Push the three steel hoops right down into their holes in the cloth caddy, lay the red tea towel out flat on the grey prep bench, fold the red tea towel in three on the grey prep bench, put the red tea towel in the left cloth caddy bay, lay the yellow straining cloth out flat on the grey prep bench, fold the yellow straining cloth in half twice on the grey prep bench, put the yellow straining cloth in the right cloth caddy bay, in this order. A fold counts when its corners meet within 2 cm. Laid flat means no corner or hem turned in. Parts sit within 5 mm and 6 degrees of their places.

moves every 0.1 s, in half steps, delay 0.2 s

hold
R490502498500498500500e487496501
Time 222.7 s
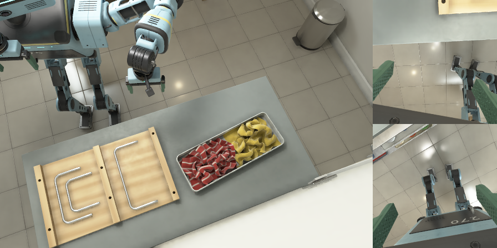C569 R363727383500600500400500492110e298707360 L476750376500600500400500491110e494703451

R475504493500496500500e463490503
R474504490
Re481496503
hold
R502500501
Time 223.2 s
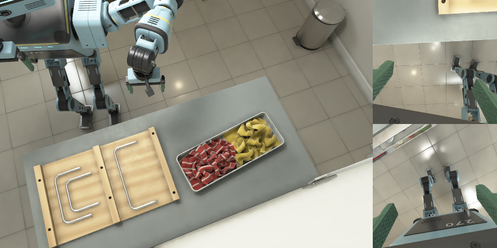C569 R359728382500600500401500490110e293706361 L475750376500600500400500491110e494703450

hold
hold
hold
E500504
E501508
hold
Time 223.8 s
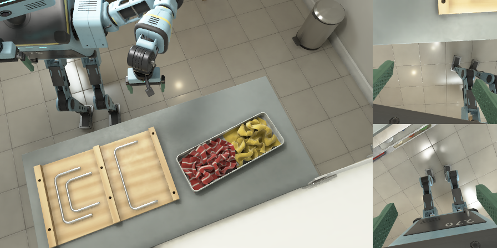C569 R359728382500600500401500490110e292705361 L476750376500600500400500491110e494703451

hold
hold
hold
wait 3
R486506492500498500500e477496503
R470514480500494500500e451492506
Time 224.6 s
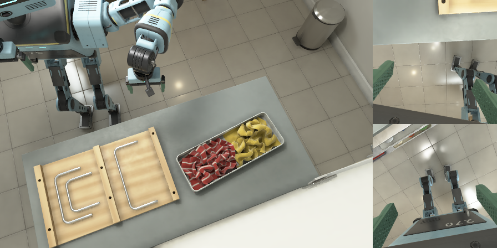C569 R359728382500600500401500490110e292705361 L476750376500600500400500491110e494703451

R449520466500492500500e426488513
R438526457500492500500e411488521
R433532454500492500500e409490527
R432534456500490500500e416508521
R432530456500490500500e422512522
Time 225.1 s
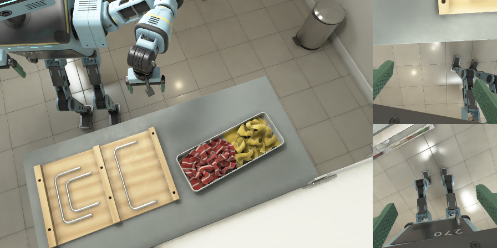C569 R350732375500600500401500485110e278703364 L476750376500600500400500491110e494703451

R430532455500490500500e427522520
R432530456500490500500
R434530457500490500500e442536516
R436528456500490500500e445518525
R436530458499492502500
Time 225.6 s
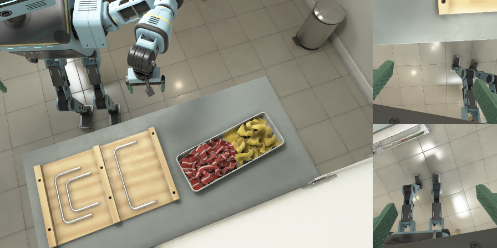C569 R331741363500600500403500475110e257708369 L476750376500600500400500491110e494703451

R435532455499492502500
R435534453500490500500e456534520
R447524463500492500500
R462518476500496500500
R481510489499498502500
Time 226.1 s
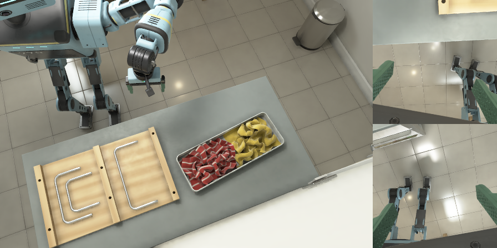C569 R313750351500600501406501466110e243716375 L476750376500600500400500491110e494703451

hold
hold
hold
E500503
R500500500 E502519
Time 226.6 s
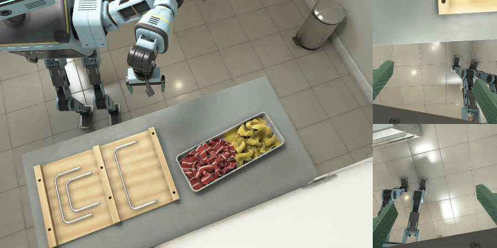C569 R308752348500600500407500464110e240718377 L476750376500600500400500491110e494703451

E505547
E508573
E510584
E508571
hold
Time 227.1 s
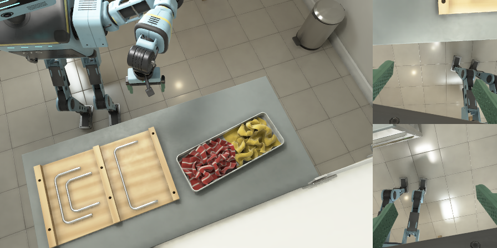C569 R308752348500600500407500464110e240718377 L476750376500600500400500491110e494703451

hold
hold
hold
hold
hold
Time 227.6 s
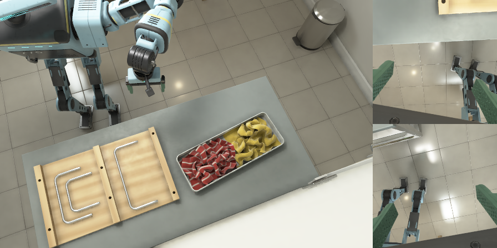C569 R308752348500600500407500464110e240718377 L476750376500600500400500491110e494703451

hold
E506500
E527498
E558496
E590493
E610491
E612491
E594493
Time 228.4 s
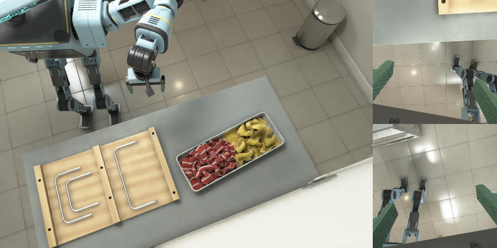C569 R308752348500600500407500464110e240718377 L476750376500600500400500491110e494703451

E561495
hold
hold
hold
hold
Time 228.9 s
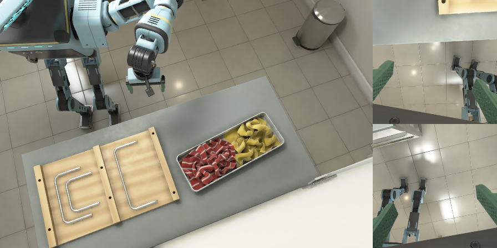C569 R308752348500600500407500464110e240718377 L476750376500600500400500491110e494703451

hold
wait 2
B507504507
B519510521
B531518535
B541524546
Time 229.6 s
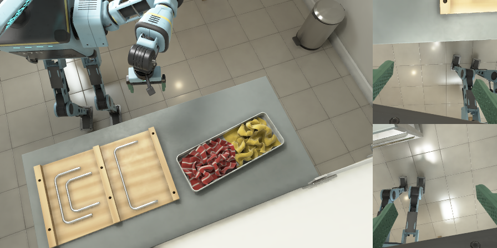C569 R308752347500600500407500464110e241718375 L476749377500600500400500491110e495703451

B547528553
B549528554
B545526550
B537521541
B524514528
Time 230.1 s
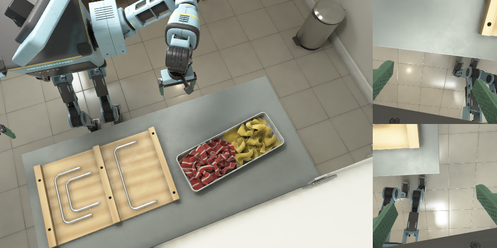C569 R349752317500600500415500447110e272718337 L508750378500600500404500472110e509703455

B511507513
hold
hold
hold
hold
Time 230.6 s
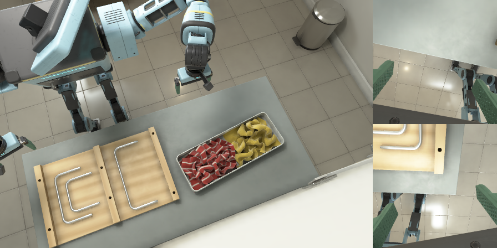C569 R365752309499600500419500441110e292718319 L519750381500600500406500465110e517703457

hold
hold
hold
hold
hold
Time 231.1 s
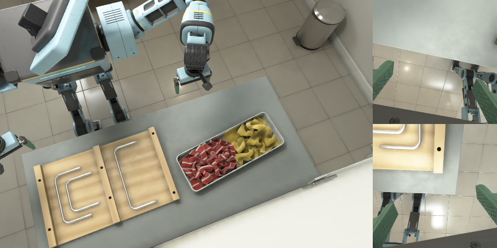C569 R364752309500600500419500441110e291718319 L519750381500600500406500465110e517703458

E495501
E476502
E447504
E413506
E384508
E365509
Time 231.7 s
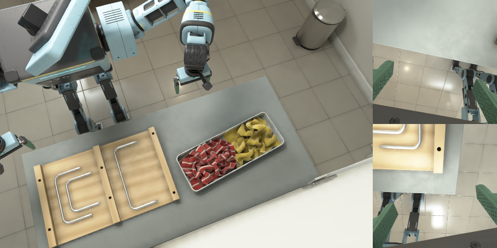C569 R364752309500600500419500441110e291718319 L519750381500600500406500465110e517703457

E360509
E369508
E390507
E421505
hold
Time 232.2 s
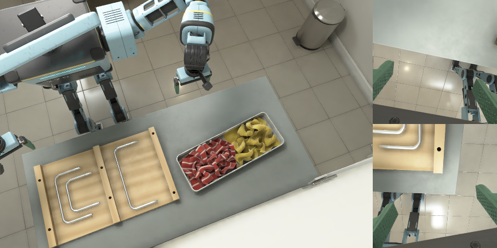C569 R364752309500600500419500441110e291718319 L519750381500600500406500465110e517703457

hold
hold
hold
hold
hold
hold
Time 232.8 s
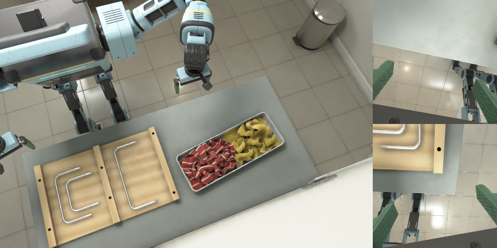C569 R364752309500600500419500441110e291718319 L519750381500600500406500465110e517703457

hold
L502502501
L503504503499500502500
L506508507499502504500
L510510508499502504500
L514514509498502506500
L513520511497504508500
L511526510495506509500
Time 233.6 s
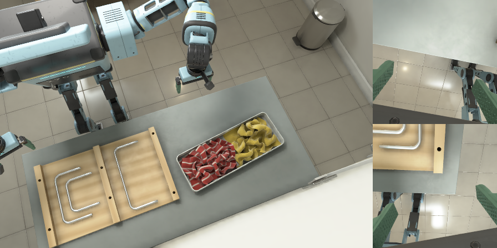C569 R364752309500600500419500441110e291718319 L521751382497600499406497466110e518706459

L511530506495508509500e515556510
L509534503497512509500
L506540500496514511500e518566498
L500542494495516513500e520574492
L493546485495520513500e519576484
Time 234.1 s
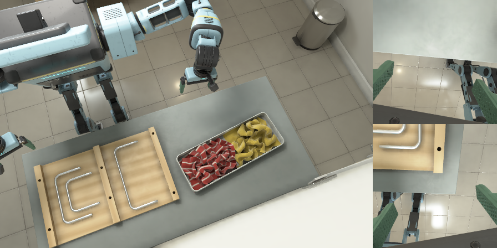C569 R364752309500600500419500441110e291719319 L523759384489599496404488473110e522719462

L487546476496524511500
L478548466496528511500e517580459
L471546457494530511500
L464538446493532508500e509570435
L457534437495534507500e507560424
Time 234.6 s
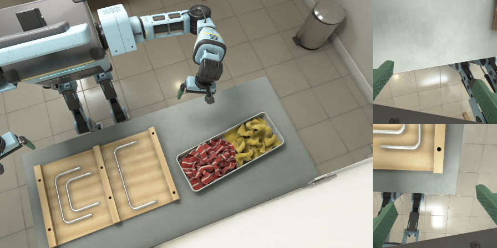C569 R364752309500600500419500441110e291718319 L520772378475597494403475497110e526740455

L449526430494534504500e503550412
L443518423496536500500e497542405
L438508420496536499500e491530397
L432502417497532497500e485518392
L431498415498522495500e480508392
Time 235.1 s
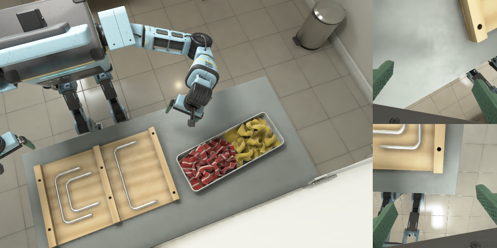C569 R364752309500600500419500441110e291718319 L506779359470595499409472530110e528756433

L431494410502506494500e474498392
L430496408506488496500e467492394
L430494408508474496500e460484400
L428496412510466495500e456480407
L428494418511462493500e454474412
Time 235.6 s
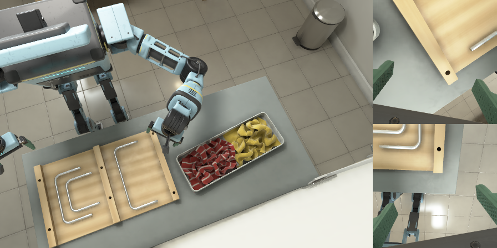C569 R364752309500600500419500441110e291718319 L488778335474596504410474535110e521757403

L430492423508462490500
L432490430507464488500e448468427
L437488438505468487500
L443488447503470486500e450462445
L447488453501472485500
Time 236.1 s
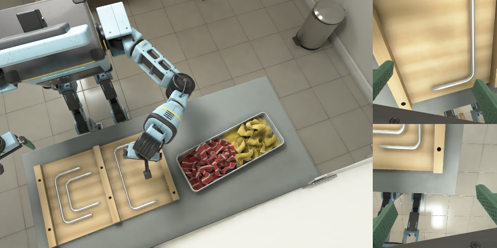C569 R364752309500600500419500441110e291718319 L468776313481598505402481501110e508750379

L452486457499472487500e453464459
L457488465498476489500
L464488470498480489500e463472473
L470492476498482489500
L475490480497484490500
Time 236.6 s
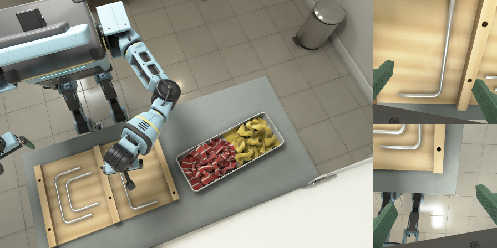C569 R364752309500600500419500441110e291718319 L456773302492600503403493477110e494741367

L482492485496488492500e479482488
L489494490498492495500
L493496495
hold
hold
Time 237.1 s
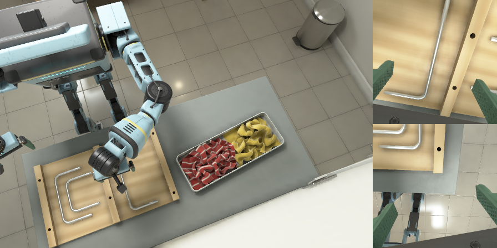C569 R364752309500600500419500441110e291718319 L450771297500600500407500464110e487736362

hold
R505502498505506498497
R510502497512512496490
R515506495517518494500
R521510495522524493493
R524510494524526492500
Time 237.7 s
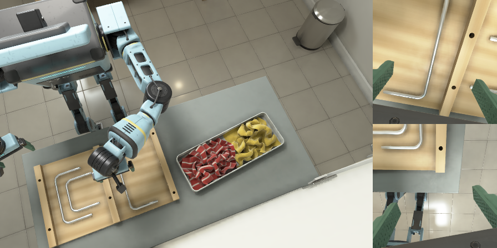C569 R365752308501600503418502443101e292719318 L450771297500600500406500465110e487736362

R524508494524526492493
R523508496522526491500
R525510496522526491493
R524508494524526492500
R522506491524526492493e503510497
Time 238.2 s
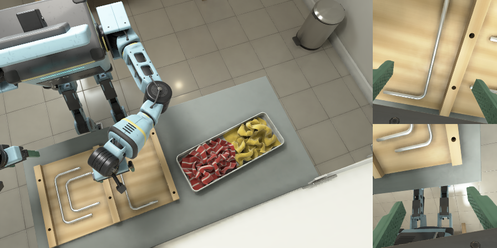C569 R371754307511597523408518466086e294723316 L450771297500600500406500465110e487736362

R522506491522526491500
R522506493522526491493
R524506494524526492500
R524504492525526490493
R522506491525526490500
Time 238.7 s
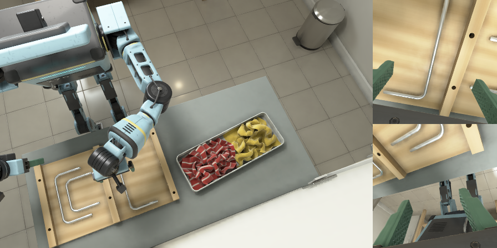C569 R377756305526588539405530495066e295727315 L450771297500600500406500465110e487736362

R521506491522526491494
R522506491522526491500
R524504492524526492493
R524504492524526492500
R524504492524526492493e493514502
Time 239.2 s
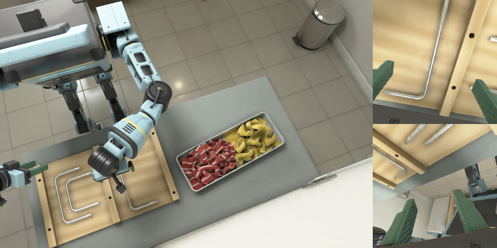C569 R384758303544575549410535525052e295732314 L450771297500600500406500465110e487736362

R523504489525526490500
R524506487523526489493
R525506486522526491500
R523504485524526492493
R522504487524526492500
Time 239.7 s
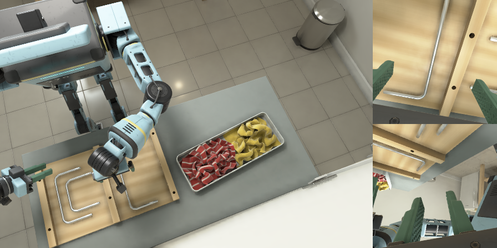C569 R390759300562559552423533554032e293737315 L450771297500600500406500465110e487736362

R523506489524526492493
R523506489522526491500
R524506487522526491493
R523506485524526492500
R523504483525526490497e492512505
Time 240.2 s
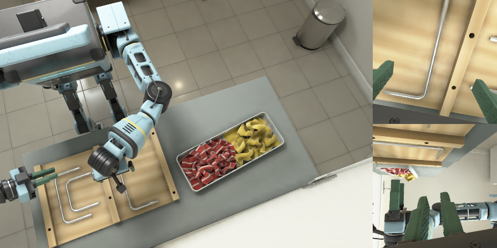C569 R397761297579541545443522580017e291743316 L450771297500600500406500465110e487736362

R521504482525526490500
R521504484522526491495
R518506487517522494500
R512502490512514496500
R504502495507508498500
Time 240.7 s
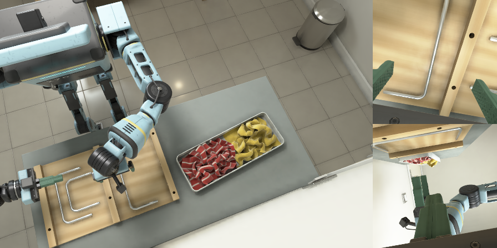C569 R403762292591526534464507593000e289747317 L450771297500600500406500465110e487736362

hold
R500500500
hold
L500504500500500500487
L500516500e505496504
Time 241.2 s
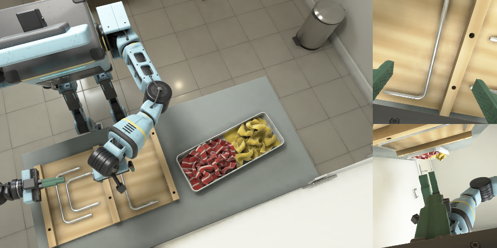C569 R405762291594521526473500596000e288748318 L450771297500600500406500465110e487736362

L499530502500500500464e509496505
L499546502
L499560504500498500463
L498562506
L496558505500500500486
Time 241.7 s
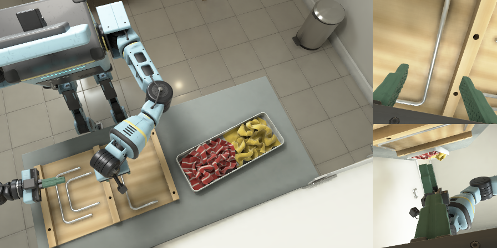C569 R405762291594521526473500596000e288748318 L450777298500600500406500465072e488737363

L499542504
L499524502500500500494
L500516500e504502501
L500520500500500500495
L500524500
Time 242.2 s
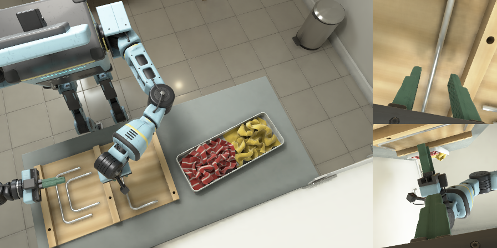C569 R405762291594521526473500596000e288748318 L449790299500600500407500464038e489744364

L503524499500500500497
L501526498
L500524500
L498520499
L501512498
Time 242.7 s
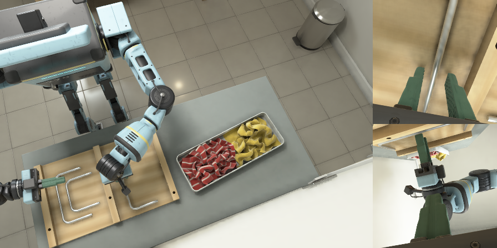C569 R405762291594521526473500596000e288749317 L449797298500600501407500464030e490747364

L500506500
hold
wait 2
L501502498500500500496
L501504498500500500492
L498506499
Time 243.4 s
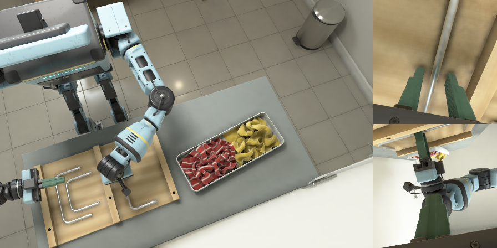C569 R405762291594521526473500596000e288749317 L449799298500600500407500464030e490748364

L498504499
hold
hold
hold
hold
